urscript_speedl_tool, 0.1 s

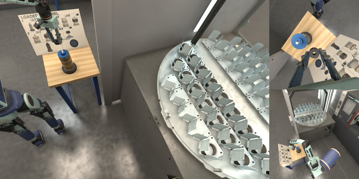R -440 793 771, -1 100 0, -98 -1 20, 41. Base. Camera 1032, 12 88 47, 99 -14 0

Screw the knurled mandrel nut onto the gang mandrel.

speedl(in_tool([0.066, -0.072, -0.027, 0.00, 0.00, 0.00]), a=5)
rq_move(195)
set_base([0.000, 0.000, 0.00])
